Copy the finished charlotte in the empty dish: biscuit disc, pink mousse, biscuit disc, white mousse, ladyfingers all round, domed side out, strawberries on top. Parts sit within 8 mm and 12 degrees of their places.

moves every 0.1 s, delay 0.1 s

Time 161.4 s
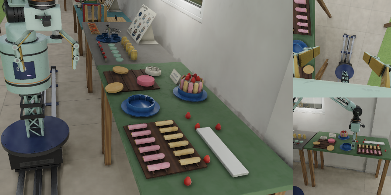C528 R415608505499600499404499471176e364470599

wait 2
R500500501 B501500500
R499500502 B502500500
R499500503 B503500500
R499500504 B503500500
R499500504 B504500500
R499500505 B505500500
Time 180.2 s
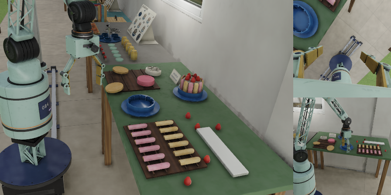C528 R443644543499600497433497426159e376474594

R528500535503485499500
R525500535503485499497
R523500533503486498500
R522501531503487498500
R519501527503489499500
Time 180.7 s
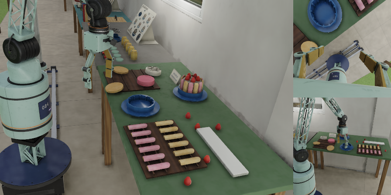C528 R457643562499600497456497410152e381474601

R517499524502491499500
R512499516502494499500
R507500510502497499503
R504501504502499499503
R501500501502500499496
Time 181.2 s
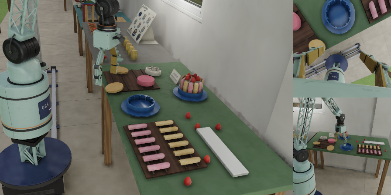C528 R464643571499600498468498405155e385475604

R500500499
hold
hold
hold
R501501503500498500500
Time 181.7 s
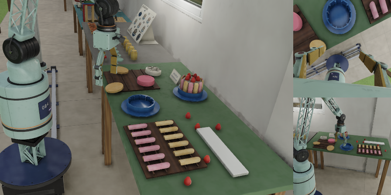C528 R464643571500600499468499405150e385475603

R501502506500496499496
R501504511500494499500
R501505515500492499496
R502507519500489498500
R501508523500486497495
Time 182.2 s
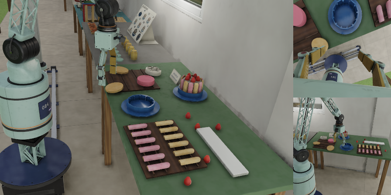C528 R465645577502600499479499402142e385475605

R502508525501485497500
R503507526501485497496
R503508526501484497500
R501509527502484497495
R501509526502485497500
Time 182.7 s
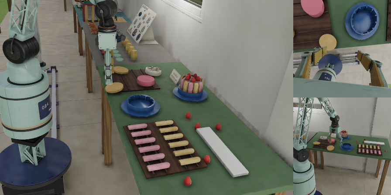C528 R466650591506600499509499400130e386475610

R501507526502485497496
R501507527502484497500
R501508526502485497497
R500507521502488497500
R500506516502491498500
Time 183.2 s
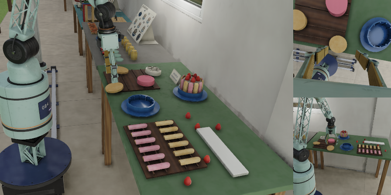C528 R466654606511599502537498407121e387475614

R500504511502494499500
R500503508501496499500
R500501504
hold
R500501500501500500500
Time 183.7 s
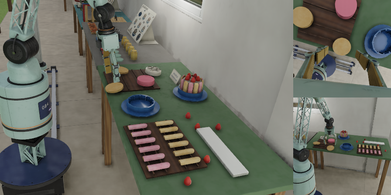C528 R466656611513599504545498410121e388475615

hold
hold
R500503500501501500500
R501508500501503499503
R503516502501505498503
